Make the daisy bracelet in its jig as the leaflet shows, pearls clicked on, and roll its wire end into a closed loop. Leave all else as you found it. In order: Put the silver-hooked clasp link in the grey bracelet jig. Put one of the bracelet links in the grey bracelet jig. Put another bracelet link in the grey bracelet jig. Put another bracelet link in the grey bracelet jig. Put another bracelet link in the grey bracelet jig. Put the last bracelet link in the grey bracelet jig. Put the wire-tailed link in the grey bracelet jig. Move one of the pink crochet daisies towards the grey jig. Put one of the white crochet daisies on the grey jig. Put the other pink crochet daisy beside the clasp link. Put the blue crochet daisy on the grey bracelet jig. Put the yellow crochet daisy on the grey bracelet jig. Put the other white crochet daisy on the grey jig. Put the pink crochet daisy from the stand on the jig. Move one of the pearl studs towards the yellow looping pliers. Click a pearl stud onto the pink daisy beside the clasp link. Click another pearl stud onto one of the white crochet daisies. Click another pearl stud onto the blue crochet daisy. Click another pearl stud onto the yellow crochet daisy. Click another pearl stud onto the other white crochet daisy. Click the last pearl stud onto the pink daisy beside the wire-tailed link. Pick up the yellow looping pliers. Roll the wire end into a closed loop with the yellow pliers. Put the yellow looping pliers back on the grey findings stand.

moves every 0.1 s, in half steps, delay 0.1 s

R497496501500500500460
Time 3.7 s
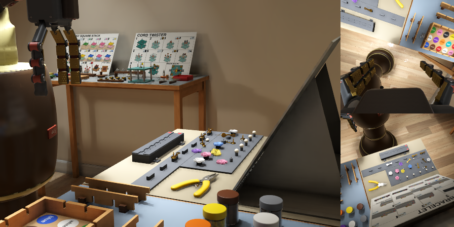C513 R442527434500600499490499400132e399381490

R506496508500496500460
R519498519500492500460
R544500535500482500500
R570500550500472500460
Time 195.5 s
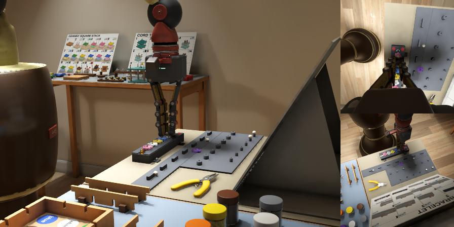C513 R493561491501600499595499467008e438404508

hold
hold
R498498499500500500514
R498498499500500500507
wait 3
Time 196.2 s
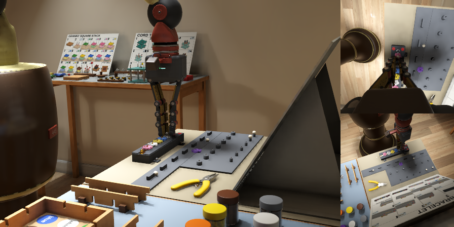C513 R493561491501600500595499467010e438403508

hold
R498496499
R496486499
R498472499
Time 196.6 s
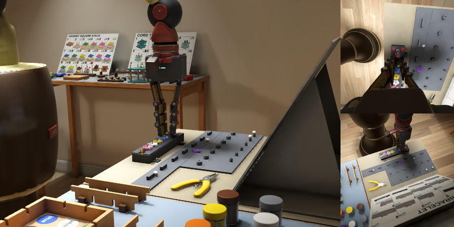C513 R493561490501600499595499467015e438403508

R515470500
R535478503500498500500
R567488507500496500500
R596492509500494500500
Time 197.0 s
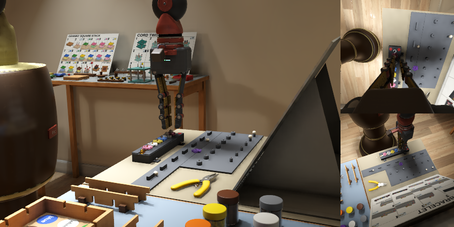C513 R498556491501600499595499468015e437402509

R610494512500494500500
R609498514500494500500
R610498512501494498500
R608496511501494498500
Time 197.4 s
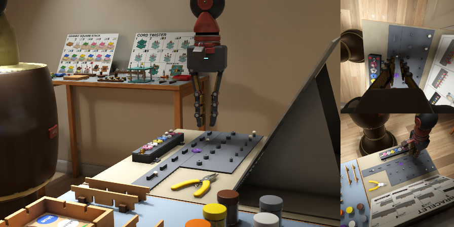C513 R521556493500600499596500472015e448410510

R602500509501494498500
R594506509501494498500
R569508507
R544504506501498496500
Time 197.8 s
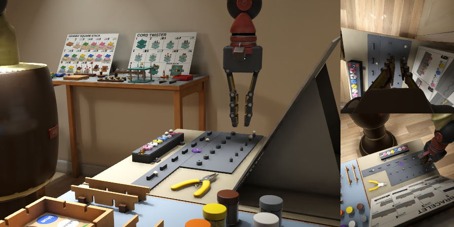C513 R542557494499600500597501477015e459421511

R518504502
R503506499
R498506499
R498504499
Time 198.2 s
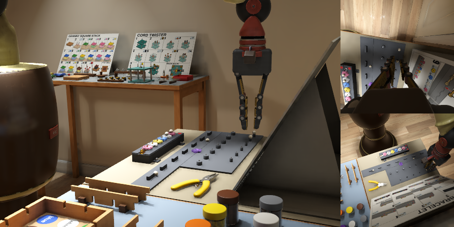C513 R546559495501600500597500477015e462426511

R500502500
R498500499
hold
hold
hold
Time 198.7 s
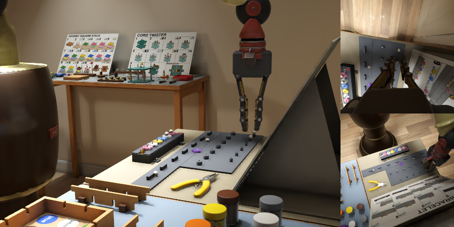C513 R546560495501600500597499477015e462426511

R498506499
R498514499
R496520501
R497518501
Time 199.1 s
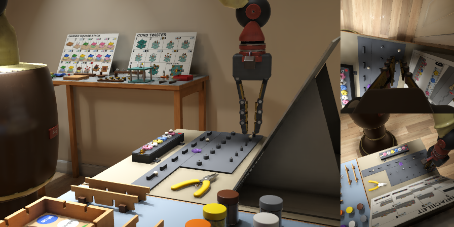C513 R546561495501600500597499477015e463428511

R498512499
R498504499
hold
R496498499498500499485
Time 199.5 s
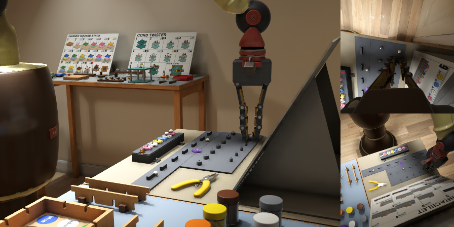C513 R546565495501600500597499477015e464430511

R498498499
R498498499500500500500
R498496499
hold
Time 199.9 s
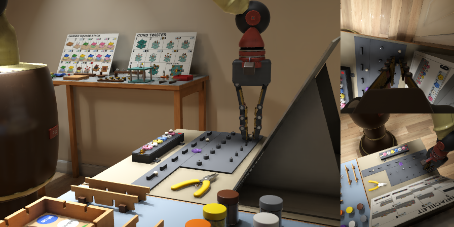C513 R546565495501600500597499477013e464430511

hold
hold
hold
R498494499
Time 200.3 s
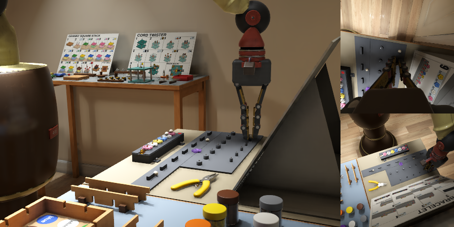C513 R546565495501600500597499477008e464430511

R498482499
R494468500
R482462498
R464466495
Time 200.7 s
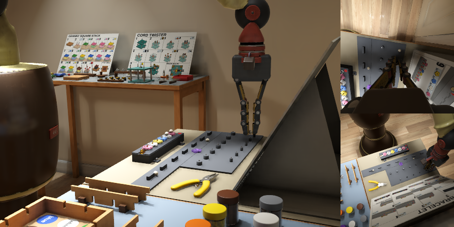C513 R546562495501600500597499477008e463428511

R438468489500502500500
R416470486500506500500
R404480484
R402490484501506503500
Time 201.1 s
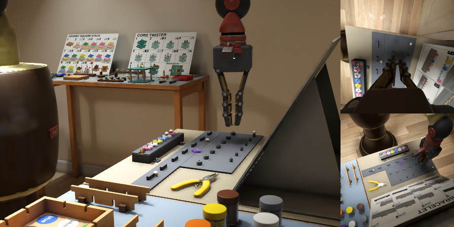C513 R532555493502600499597498475008e455417510

R403498482501506503500
R405500482499506502500
R405498482499504502500
R405496482499504502500
